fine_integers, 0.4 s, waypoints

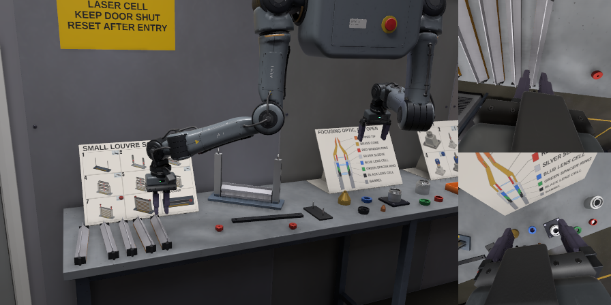R 367 -320 267, 28 -5 -96, -6 -100 4, 94. L 108 579 102, -3 1 -100, 13 -99 -1, 22. Base. Camera -1166 618 643, 95 -20 -26, -20 -98 2
36679,-32022,26736,30630,-904,4338,9400,10781,57940,10172,-31273,-1964,399,2207,0,0,0

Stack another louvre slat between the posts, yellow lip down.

36483,-32196,26723,30624,-901,4326,9400,10561,57738,10071,-31281,-1963,407,2208,-234,-191,0
